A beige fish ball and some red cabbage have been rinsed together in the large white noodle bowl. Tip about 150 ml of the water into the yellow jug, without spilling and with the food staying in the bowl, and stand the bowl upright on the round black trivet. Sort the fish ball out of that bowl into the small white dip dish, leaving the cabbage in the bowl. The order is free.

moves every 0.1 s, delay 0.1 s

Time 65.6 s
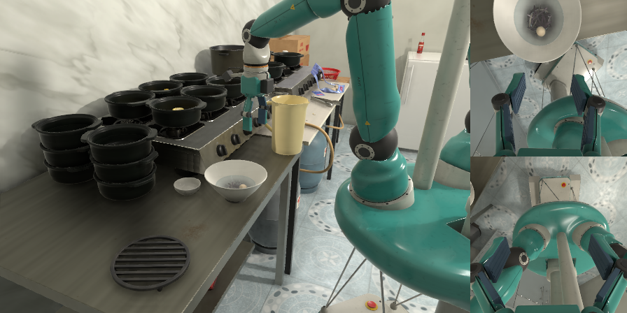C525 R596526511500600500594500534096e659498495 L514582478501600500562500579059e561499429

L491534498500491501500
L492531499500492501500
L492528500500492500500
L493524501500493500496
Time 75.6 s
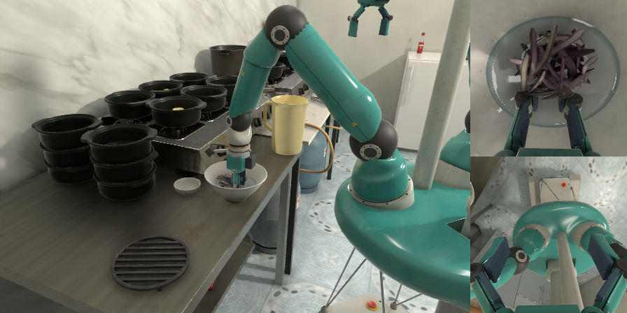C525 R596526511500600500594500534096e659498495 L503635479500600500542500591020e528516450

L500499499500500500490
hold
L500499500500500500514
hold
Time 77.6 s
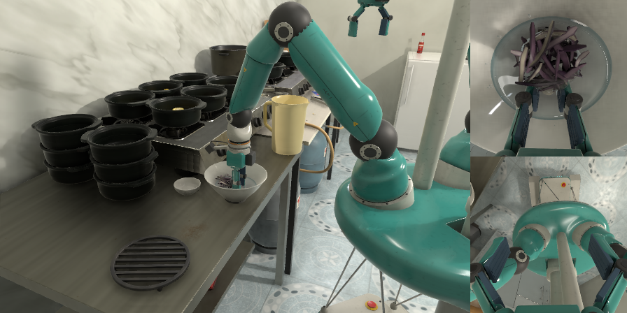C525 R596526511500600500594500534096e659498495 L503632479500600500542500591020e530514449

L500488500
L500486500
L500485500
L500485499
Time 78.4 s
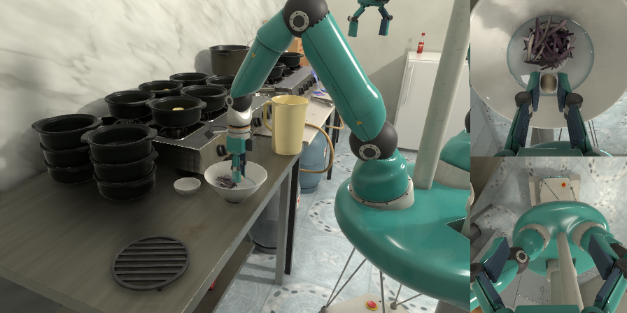C525 R596526511500600500594500534096e659498495 L503620479500600500542500591020e537508445

L495486501
L494487501
L493488501
L494490501
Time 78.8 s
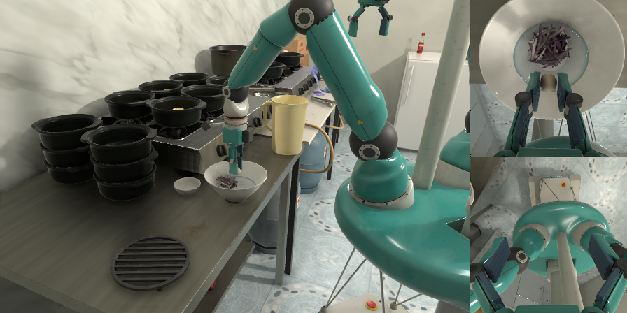C525 R596526511500600500594500534096e659498495 L501614479500600500542500591020e540507444

L494492502
L495493502
L495494502
L497496501
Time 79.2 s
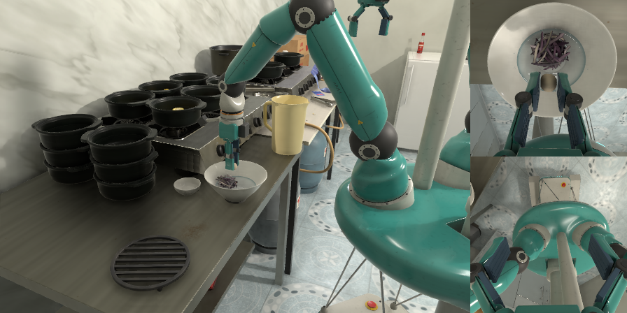C525 R596526511500600500594500534096e659498495 L498611480500600500542500591020e540507444

L498497500
L499498500
hold
hold
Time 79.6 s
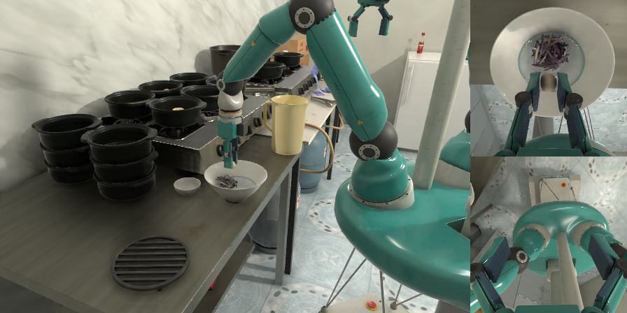C525 R596526511500600500594500534096e659498495 L497610480500600500542500591020e540507444

L500499500500500500496
L499499500
L497499500
L495499501
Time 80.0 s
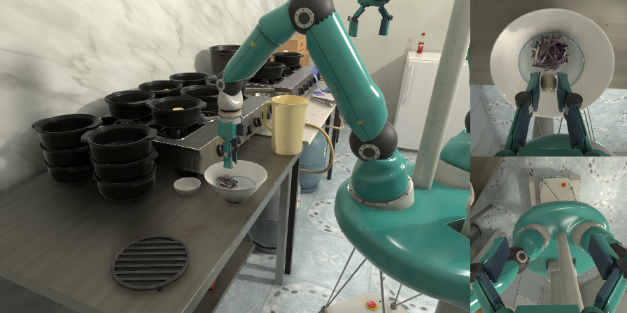C525 R596526511500600500594500534096e659498495 L497610480500600500542500591020e540507444

L494499501
L493499502
L491499502
L490499502
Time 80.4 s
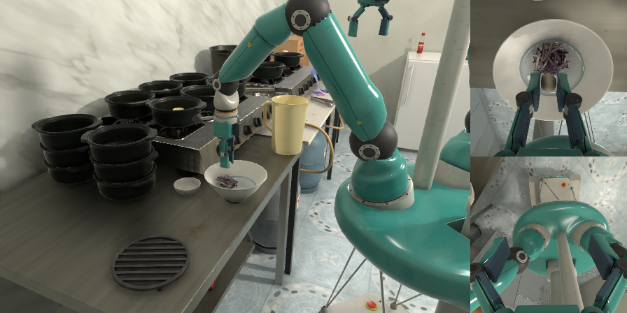C525 R596526511500600500594500534096e659498495 L494611481500600500542500591019e538508445

L489499503
L488499504
L487499504
L485498503
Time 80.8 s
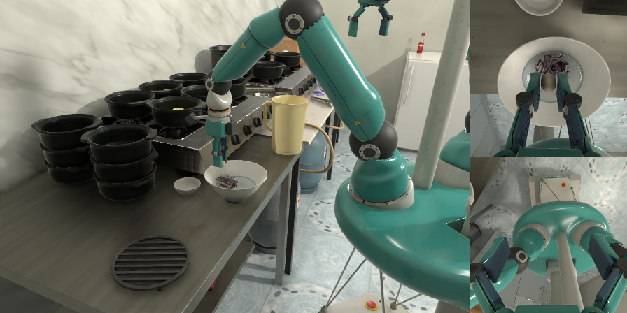C525 R596526511500600500594500534096e659498495 L489611483500600500542500591019e535510447

L484498503
L485499503
L484499504
L484498504
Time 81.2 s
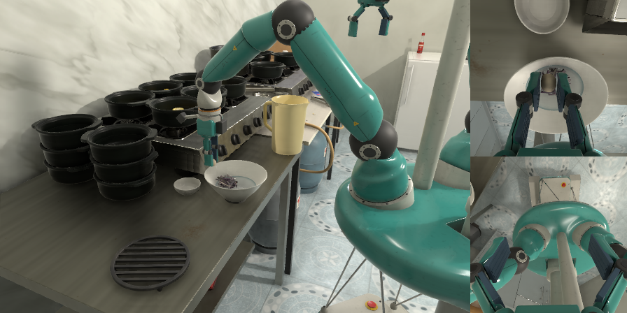C525 R596526511500600500594500534096e659498495 L482610485500600500542500591019e532513449

L483498504
L483499504
L483500504
L483502504
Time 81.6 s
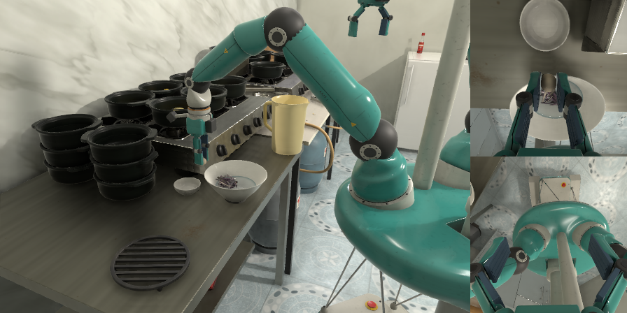C525 R596526511500600500594500534096e659498495 L474610487500600500542500591019e527517452

L482505505
L482508505
L484511504
L487513503
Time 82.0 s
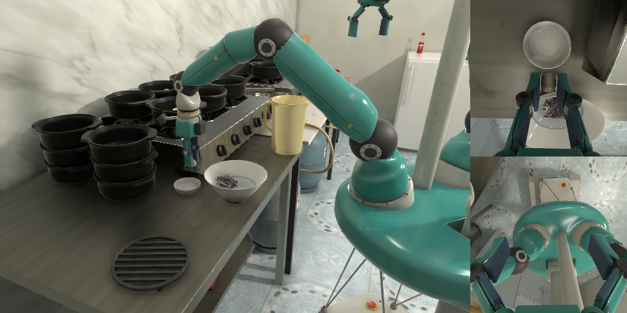C525 R596526511500600500594500534096e659498495 L466614489500600500542500591019e522522455

L490513502
L493512501
L496513501
L497515501
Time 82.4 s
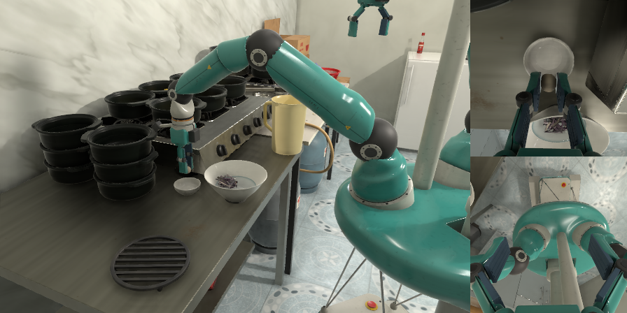C525 R596526511500600500594500534096e659498495 L462620490500600500542500591019e518528457

L498515500
L499513500
L501512500
L501512500
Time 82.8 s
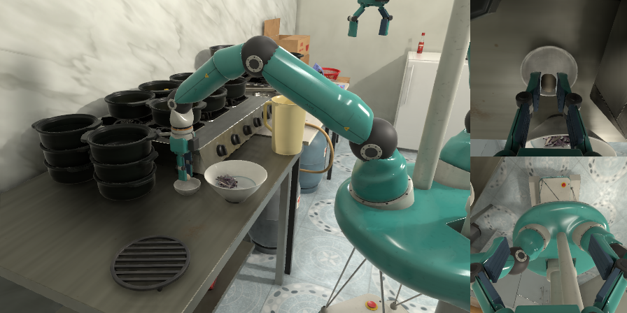C525 R596526511500600500594500534096e659498495 L462627490500600500542500591019e515532458

L500510500
L500509499
L501508499
L501507500
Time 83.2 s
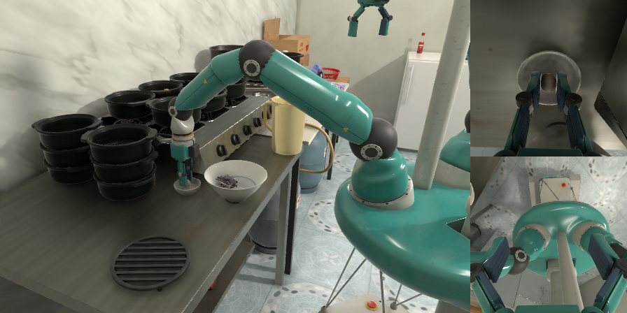C525 R596526511500600500594500534096e659498495 L462632490500600500542500591019e514534459

L500505500
L500503500
L500502500
L500501499
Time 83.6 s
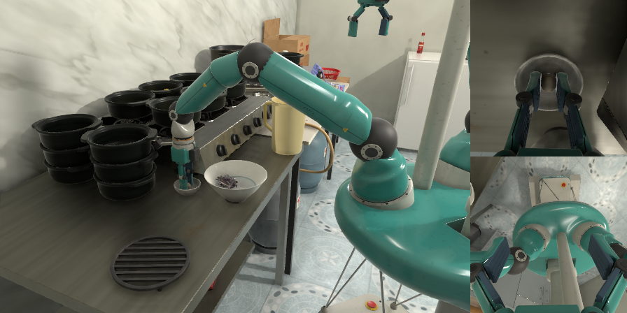C525 R596526511500600500594500534096e659498495 L462634490500600500542500591019e513535460

hold
hold
L500500500500500500513
hold
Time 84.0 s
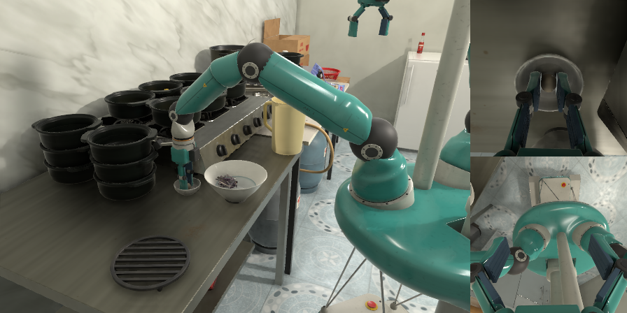C525 R596526511500600500594500534096e659498495 L462634490500600500542500591019e513536460

hold
hold
hold
hold
